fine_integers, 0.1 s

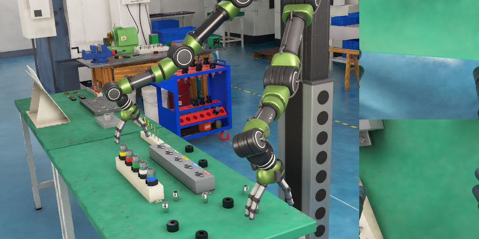R 619 -284 88, 0 0 -100, 100 0 0, 126, tips 0 -74 146, 12 72 147, -12 72 147. L 487 588 86, 0 0 -100, -100 0 0, 126, tips 0 75 145, 12 -74 147, -12 -74 147. Base. Camera 1254 1669 781, -39 -87 -29, -90 43 -6
61879,-28375,8841,22230,22192,-56,12610,0,-7353,14574,1151,7216,14692,-1152,7216,14692,48740,58795,8630,22190,-22190,-5,12610,0,7519,14543,1152,-7409,14653,-1152,-7409,14653,0,0,0

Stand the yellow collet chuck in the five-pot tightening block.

63359,-28910,8711,22655,20217,-126,10607,0,-6145,14530,1152,6004,14647,-1151,6004,14647,48723,58795,8646,22195,-22195,-9,12610,0,7519,14542,1151,-7410,14652,-1151,-7410,14652,0,8,2
